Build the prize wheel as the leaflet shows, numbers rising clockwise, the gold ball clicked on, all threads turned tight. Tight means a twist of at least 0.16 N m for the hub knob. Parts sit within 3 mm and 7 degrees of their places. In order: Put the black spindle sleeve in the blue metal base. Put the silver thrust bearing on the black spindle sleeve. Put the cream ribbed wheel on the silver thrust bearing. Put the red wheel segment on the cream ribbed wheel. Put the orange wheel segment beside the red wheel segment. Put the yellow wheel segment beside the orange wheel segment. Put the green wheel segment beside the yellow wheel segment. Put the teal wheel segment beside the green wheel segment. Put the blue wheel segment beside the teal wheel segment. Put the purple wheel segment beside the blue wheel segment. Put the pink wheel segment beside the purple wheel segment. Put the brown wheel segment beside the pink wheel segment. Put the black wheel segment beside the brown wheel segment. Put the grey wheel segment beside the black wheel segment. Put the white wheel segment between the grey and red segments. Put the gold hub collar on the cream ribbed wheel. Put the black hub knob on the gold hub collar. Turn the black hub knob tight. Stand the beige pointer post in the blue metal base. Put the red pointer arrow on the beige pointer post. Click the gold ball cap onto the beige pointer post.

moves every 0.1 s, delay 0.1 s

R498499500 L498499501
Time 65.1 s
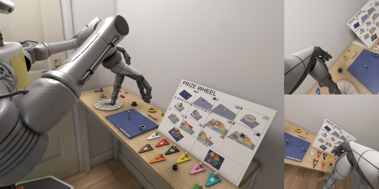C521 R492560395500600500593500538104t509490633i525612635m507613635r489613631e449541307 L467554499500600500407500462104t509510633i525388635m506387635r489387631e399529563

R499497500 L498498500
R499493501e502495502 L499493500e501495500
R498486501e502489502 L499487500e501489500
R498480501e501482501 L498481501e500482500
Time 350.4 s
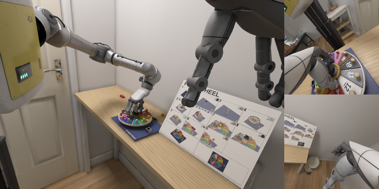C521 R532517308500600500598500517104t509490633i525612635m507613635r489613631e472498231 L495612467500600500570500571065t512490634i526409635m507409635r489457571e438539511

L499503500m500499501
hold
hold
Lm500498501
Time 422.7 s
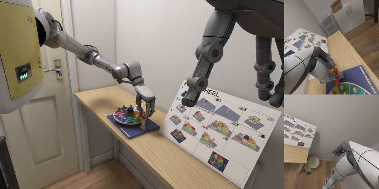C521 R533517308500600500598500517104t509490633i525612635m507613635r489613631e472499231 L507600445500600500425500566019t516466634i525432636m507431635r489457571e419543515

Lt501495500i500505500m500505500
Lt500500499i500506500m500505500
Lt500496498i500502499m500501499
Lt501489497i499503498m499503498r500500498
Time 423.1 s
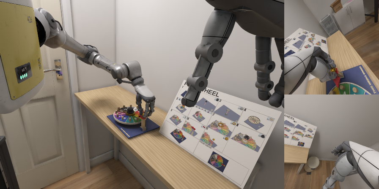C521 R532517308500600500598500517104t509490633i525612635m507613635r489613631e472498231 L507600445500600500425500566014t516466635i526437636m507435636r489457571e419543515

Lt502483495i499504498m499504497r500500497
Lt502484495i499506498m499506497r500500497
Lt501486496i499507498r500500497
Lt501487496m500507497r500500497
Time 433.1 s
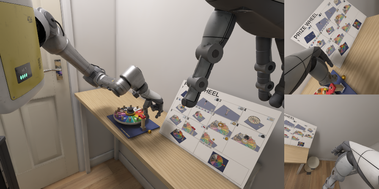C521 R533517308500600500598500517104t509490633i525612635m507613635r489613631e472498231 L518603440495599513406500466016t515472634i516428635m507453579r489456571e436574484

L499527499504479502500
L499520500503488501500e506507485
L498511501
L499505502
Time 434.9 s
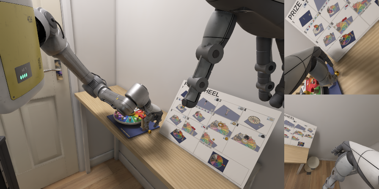C521 R533517308500600500598500517104t509490633i525612635m507613635r489613631e472498231 L517615440489598516418500442016t515473634i517427635m507453580r489456572e437579476

L496515505
L496513504
L497509503t500500501i499500500
L498504501t501496500i500504500
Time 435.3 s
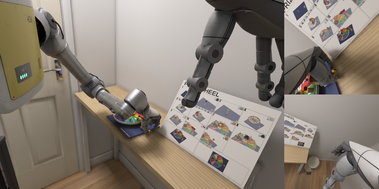C521 R533517308500600500598500517104t509490633i525612635m507613635r489613631e472498231 L516622442489598516418500442017t515473634i517427635m507453580r489456572e434580477

Lt501496500
Lt501495500i500504500
L499499501i500504500
Lt501497500i500504500
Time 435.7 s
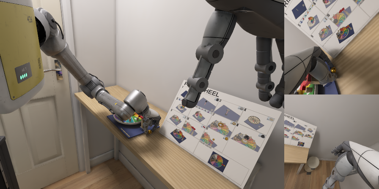C521 R533517308500600500598500517104t509490633i525612635m507613635r489613631e472498231 L516622442489598516418500442010t516468634i517430635m507453580r489456572e433580477

Lt500497500i500504500
Lt500496500i500505500
Lt500499499i500502499
Lt500495498i501506498m500500498r500500498
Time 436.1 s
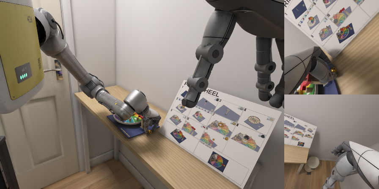C521 R533517308500600500598500517104t509490633i525612635m507613635r489613631e472498231 L516622442489598516418500442007t516466635i517433636m507453580r489456572e433580477

Lt501491497i502509497m500500496r500500497
Lt500490498r500500497
L500496500t501490498m500500497r500500497
L501493498t501491498m500500497r500500497
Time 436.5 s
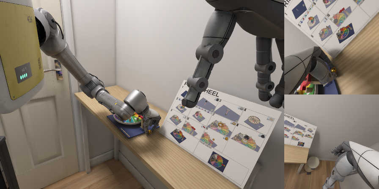C521 R533517308500600500598500517104t509490633i525612635m507613635r489613631e472498231 L516622442489598516418500442006t516466634i518435635m507453576r489456568e434580477

L501490493501503501500t501491497m500500497r500500497
L501489488502506502500t501491497m500500497r500500497
L502490482503511503500t501491497m500500497r500499497
L503492478505516503500t501491498m500500497r500499497e517492501
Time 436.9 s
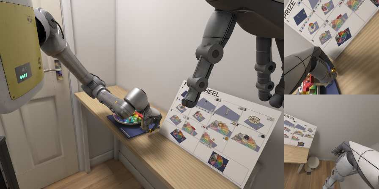C521 R533517308500600500598500517104t509490633i525612635m507613635r489613631e472498231 L517618438489598518415500447005t516465634i518434635m507453573r489456565e436580476

L503493476508522504500
L502496475510527504500t501492498m500500497r500499498
L501498474511530503500
L501500475512531502500
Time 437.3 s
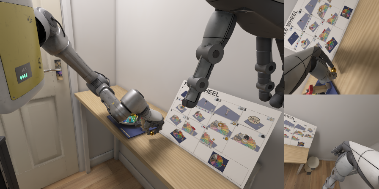C521 R533517308500600500598500517104t509490633i525612635m507613635r489613631e472498231 L518616428493594534402501478006t516465634i518434635m507453570r489455562e443576476

L500501477512532501500m500499499r499499499e515484509
L499503479512533500500e513483512
L498505483512532498500e508484514
L497507486511530497500e504486514
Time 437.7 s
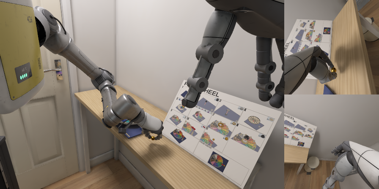C521 R533517308500600500598500517104t509490633i525612635m507613635r489613631e472498231 L519617419513585550403500525006t516465634i518434635m507452568r488454561e449570479

L496508490509528496500e501487514
L496509492508524496500e499489514
L497509496505517497500
L498508499502511498500
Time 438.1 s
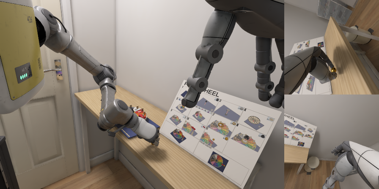C521 R532517308500600500598500517104t509490633i525612635m507613635r489613631e472498231 L519620415537577552419500558006t516465634i518434635m507452568r488454561e450565484

L498507500
L499504501500502500500
L499502500
Lt501493498i500506498
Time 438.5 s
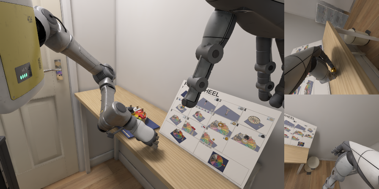C521 R533517308500600500598500517104t509490633i525612635m507613635r489613631e472498231 L519622414542575551423500564006t516465634i518434635m507452568r488454561e449564486

Lt500498499i500502499
Lt500501500i500499500
L499499501
Lt500501500i500499500
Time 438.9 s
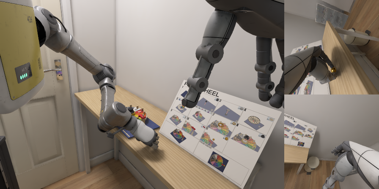C521 R533517308500600500598500517104t509490633i525612635m507613635r489613631e472498231 L519622414542576550423500564008t516467634i517433635m507452568r488454561e449564486

Lt500501500i500499500
Lt499503500i500497500
Lt499504500i500496500
Li500496500m500500503r500502504
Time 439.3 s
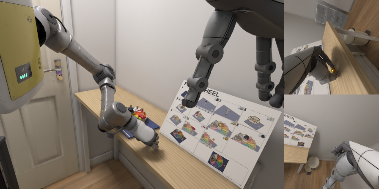C521 R533517308500600500598500517104t509490633i525612635m507613635r489613631e472498231 L519622414542576550423500564012t515470634i517430635m507452568r488454561e449564486

Li499497500m500501506r501503507
Lm500500506r501503507
L499499501t500501500i499499500m500501504r501501506
L500496501497498502500m500500502r500500504
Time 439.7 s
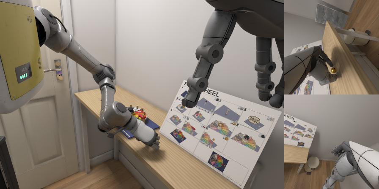C521 R533517308500600500598500517104t509490633i525612635m507613635r489613631e472498231 L519622414542576550423500564015t515471634i516427635m507453574r489457568e449564486

L502492502493496504500m500500502
L502489503488497508500m500500502
L501489504484499511500m500500502
L502490505481500513500m500500502
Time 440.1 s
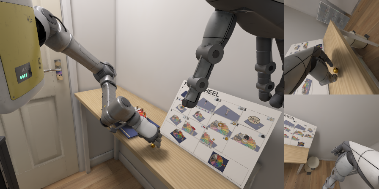C521 R533517308500600500598500517104t509490633i525612635m507613635r489613631e472498231 L519620415533584542421500561016t515472634i516427635m507453576r489457571e449562488

L502492505479500514500m500500502e500475521
L502494504478500515500m500500502
L502496505478500515500m499500502
L502497505478500515500m499500502
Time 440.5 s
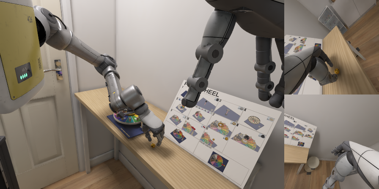C521 R533517308500600500598500517104t509490633i525612635m507613635r489613631e472498231 L520618415509599513421500561016t515472634i516427635m507453579r489457571e449551498

L502498506478500515500
L502499505478500515500
L502500505479500514500
L502501505480500513500
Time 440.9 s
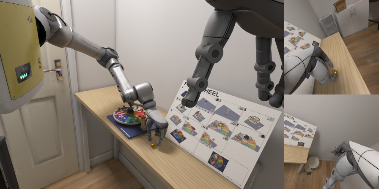C521 R533517308500600500598500517104t509490633i525612635m507613635r489613631e472498231 L520618415489598486421500561016t515472634i516426635m506454580r489457571e451543502

L502502504482500513500
L502503505484500512500
L502503505486499510500
L501503503489499508500e507503494
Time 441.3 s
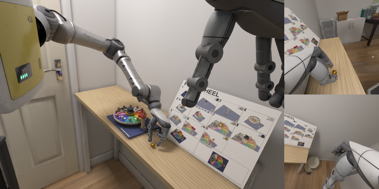C521 R533517308500600500598500517104t509490633i525612635m507613635r489613631e472498231 L521619416472589463421500561016t515472634i516426635m506454580r489457571e459530502

L498503501491500506500
L497502500494501504500
L498502500496501503500
hold
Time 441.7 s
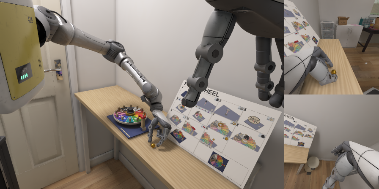C521 R532517308500600500598500517104t509490633i525612635m507613635r489613631e472498231 L520620416465582454421501561016t515472634i516426635m506454580r489457571e459534501

hold
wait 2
L498499500
hold
hold
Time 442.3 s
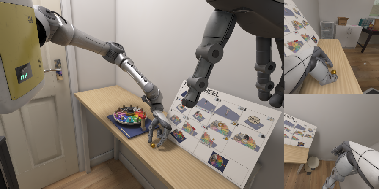C521 R533517308500600500598500517104t509490633i525612635m507613635r489613631e472498231 L520620416464581453421500561016t515472634i516426635m506454580r489457571e459535500

hold
L499502500
L498505499
L497506499
L498505499t500499500i500501500
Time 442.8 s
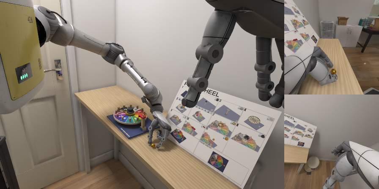C521 R533517308500600500598500517104t509490633i525612635m507613635r489613631e472498231 L520622416464581453421500561016t515472634i516426635m506454580r489457571e458536500

Lt501496500i500505500
L499500500
Lt501496500i500505500
Lt500497500i500505500
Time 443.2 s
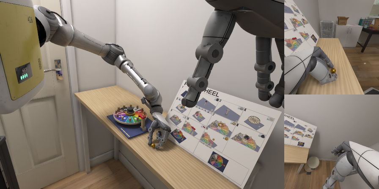C521 R533517308500600500598500517104t509490633i525612635m507613635r489613631e472498231 L520623416464581453421500561011t515469634i517430635m506454580r489457571e458537499

Lt500497500i500505500
Lt500497500i500505500
Lt500499500i500502499
Lt500495499i501506498m500500499r500500499
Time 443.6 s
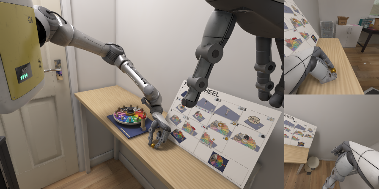C521 R533517308500600500598500517104t509490633i525612635m507613635r489613631e472498231 L520622416464581453421500561007t516467634i517434636m506453580r489457571e458537499

Lt501491498i502509497m500500496r500500497
Lt501490497i502509497
Lt501490498i501508498m500500497r500500497
L498497500501500499500t500494498i500504499m500500497r500500497
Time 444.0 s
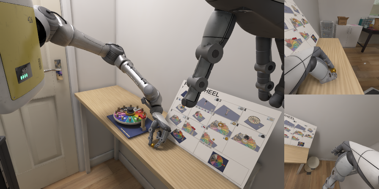C521 R533517308500600500598500517104t509490633i525612635m507613635r489613631e472498231 L520623416464581453421500561006t516467634i518436635m506453576r489457568e458537499

L498494500503499498500t500496499m500500497r500500497e507486501
L499493499508499495500m500500497r500499498e515471501
L500493499513499492500e524458498
L498494499513500491500e516469499
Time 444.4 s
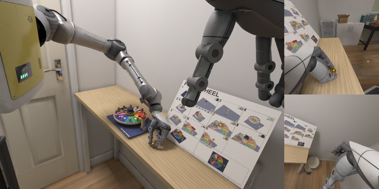C521 R533517308500600500598500517104t509490633i525612635m507613635r489613631e472498231 L520621416469586460420499560007t516467634i517435636m507453573r489456565e461531500

L494494495509502492500t501494499r500499500e497498503
L493497495509501493500e482523506
L496498498509500493500e479529505
L497498499512500491500e481529502
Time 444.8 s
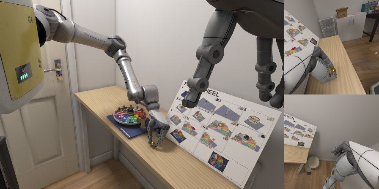C521 R533517308500600500598500517104t509490633i525612635m507613635r489613631e472498231 L519620415478594474421499561007t516467634i517435636m507453573r489455565e461527502

L497499497517500487500t501495499
L497499496522499484500t501494498
L497499495524499483500t501493498i501506498m500500499r500500499
L496499495524500483500t501492498i501507498m500499498r500500498
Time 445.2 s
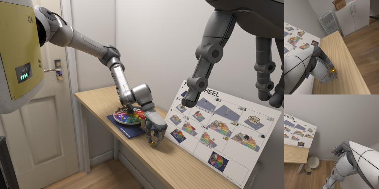C521 R533517308500600500598500517104t509490633i525612635m507613635r489613631e472498231 L519620415501600502420499561006t516467634i517435636m507453573r489455565e453543500

L495501495524501483500t501491498i501509498m500499497r500499497
L496502496524501483500t501490497i501509497e506523480
L496503496523500484500t501490497i501510497m500500497r500499498e509521478
L496505496522500485500t501490497
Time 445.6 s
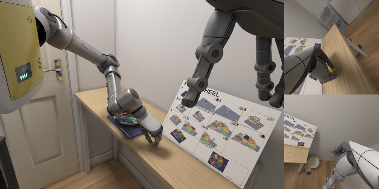C521 R533517308500600500598500517104t509490633i525612635m507613635r489613631e472498231 L519620415523593530421500561007t516466634i517435636m507452570r489454562e453551495

L496506496519500487500t501490497
L497506497516500490500
L498505499511500493500t501492498i501508498m500499499r500500499
L498505500507501495500t501493498i501507498
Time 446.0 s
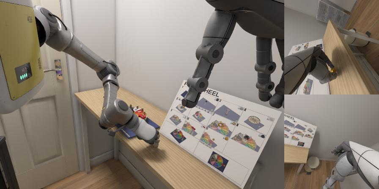C521 R533517308500600500598500517104t509490633i525612635m507613635r489613631e472498231 L519621414538577550420500561006t516466634i517435636m507452568r489454561e455559486

L498504500t501496499i501504499m500500501r500500501
L499503501501500500500m500501503r500501503
Lm500501504
Lt500498499i500503499m500500501r500500501
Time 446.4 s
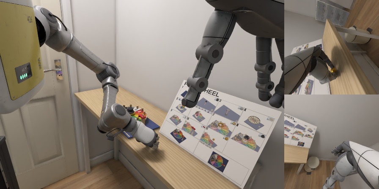C521 R533517308500600500598500517104t509490633i525612635m507613635r489613631e472498231 L519623414541574553421500561007t516467634i517435636m507452569r489454562e455561484

Lt500499500i500501500m500500498r500499498
Lt500501500i500499500
Lm500500498
Lt500501500i500499500m500499499
Lt500501500i500499500
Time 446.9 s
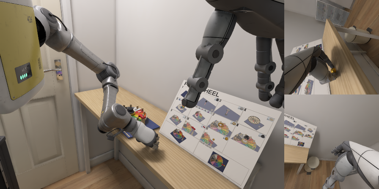C521 R533517308500600500598500517104t509490633i525612635m507613635r489613631e472498231 L519623414541574553421500561009t515468634i517434636m507452568r489454561e455561484

Lt499504500i499495500
Lt499505500i499491499m500501505r500502504
Lm500501504r500503507
Lt500501500i500497500m500501508r500503507
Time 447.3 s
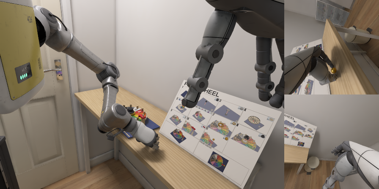C521 R533517308500600500598500517104t509490633i525612635m507613635r489613631e472498231 L519623414541574553421500561015t515472634i517429636m507451569r489454562e455561484

Lm500500505r500501506
L498497501m500499504
L499493501499500500500m500500502
L500488501496500502500m500500502r500500501
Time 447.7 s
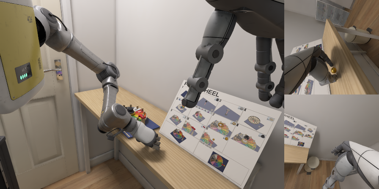C521 R533517308500600500598500517104t509490633i525612635m507613635r489613631e472498231 L519623414541574553421500561018t515473634i517425636m507452576r489457570e455561484

L500484502491500506500m500500502r500500501
L500482503486500510500m500500502e501478519
L501482504482500513500m500500502e500473523
L502483505479500514500e497472524
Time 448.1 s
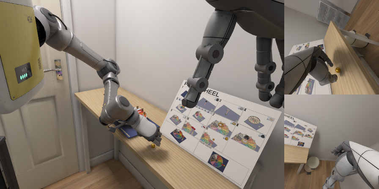C521 R533517308500600500598500517104t509490633i525612635m507613635r489613631e472498231 L519616414532585542421500561017t515473634i517426636m507452579r489457571e455553492

L502486505478500515500e495472524
L502489505478500515500e495473521
L502492504480500514500e496476517
L502494504483500511500e497481512
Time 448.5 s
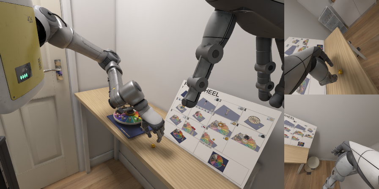C521 R533517308500600500598500517104t509490633i525612635m507613635r489613631e472498231 L519613415513597518421499561017t515473634i517426636m507453580r489457571e454545499

L501496503488500507500e499486508
L499498502493500504500
L499499501
hold
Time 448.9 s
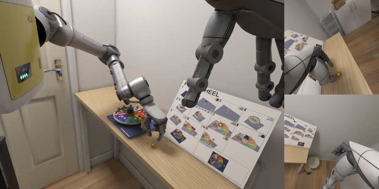C521 R533517308500600500598500517104t509490633i525612635m507613635r489613631e472498231 L519611415501600501421500561017t515473634i517426636m507453580r489457571e453539503

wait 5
Li500499500m500500501
Lt499507502i501490502m499500511
Lt496521502i502479502m498493531
Lt495531500i505471500m497459550
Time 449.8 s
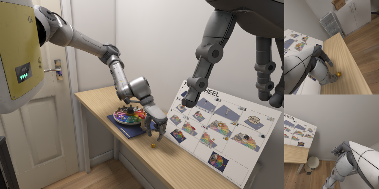C521 R533517308500600500598500517104t509490633i525612635m507613635r489613631e472498231 L519611415500600500421500561020t514474635i517423636m507453583r489457571e453539503

Lt495529497i508473497m500444541
Lm502446521
Lt499508498m503470504
Lm501487500
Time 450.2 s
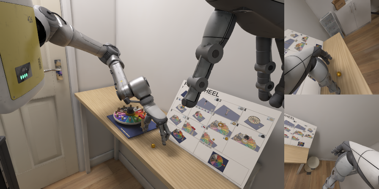C521 R533517308500600500598500517104t509490633i525612635m507613635r489613631e472498231 L519611415500600500421500561096t509507634i524390635m506400635r489457571e453539503

hold
Lm500498500
L499500501500498500500t501495501i500506501m500505501
L498500501499495500500t501492501i500509501m500508501
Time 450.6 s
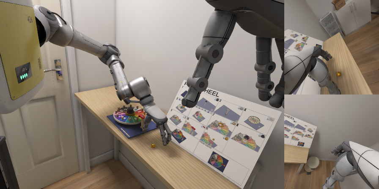C521 R533517308500600500598500517104t509490633i525612635m507613635r489613631e472498231 L519611415500600500421500561104t509510633i525388635m507388635r489457571e453539503

L498500501499491499500t502489500i500511500m500511500
L498500501499488498500t502490500i500510500m500511500
L497500501499489498500t502491500i500510500m500511500
L498500500499492498500t502491500i500511500m500511500
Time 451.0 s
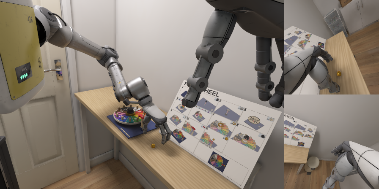C521 R533517308500600500598500517104t509490633i525612635m507613635r489613631e472498231 L519611415501600499414501552082t511498634i525401635m507399635r489457571e450543502

Lt502490500i500511500m500511500
L499500500500498499500t502489500i500511500m500511500
Lt502490500i500511500m500511500
Lt502490500i500511500m500511500
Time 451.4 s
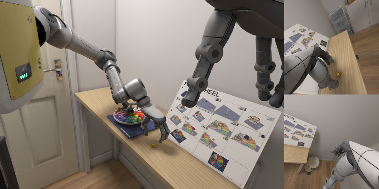C521 R533517308500600500598500517104t509490633i525612635m507613635r489613631e472498231 L519612415503600498411503545057t513487634i525414636m507413636r489457571e448547501

Lt502491500i500505500m500505500
Lt501497500i500504500m500505500
Lt500498499i500503499m500503499r500500499
Lt500501500i500501500m500501500r500500501
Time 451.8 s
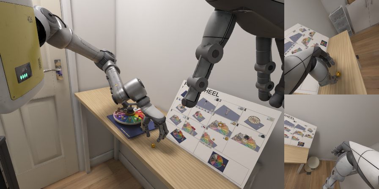C521 R533517308500600500598500517104t509490633i525612635m507613635r489613631e472498231 L519612415503600499411504545036t514476634i525424636m507423636r489457571e448547501

Lt500498500m500501500r500500501
L499503501t500499500i500501500m500501500r500499500
L500511501t500493499i500504499m500504499r500500498
L500518500t500499501i501500500m501500500r500500499
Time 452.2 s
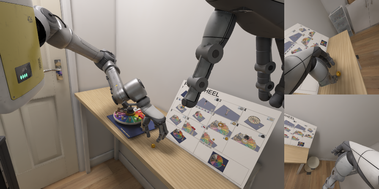C521 R533517308500600500598500517104t509490633i525612635m507613635r489613631e472498231 L519613415503600499411504545033t514475634i525426635m507426635r489456571e448547501

L499522500t500499500i500501500m500501500
L499520500t500495499i500503499m500503499r500500499
L498515501t500498500i500502500m500502500r500500501
L499508501t500497501i500503501m500504501
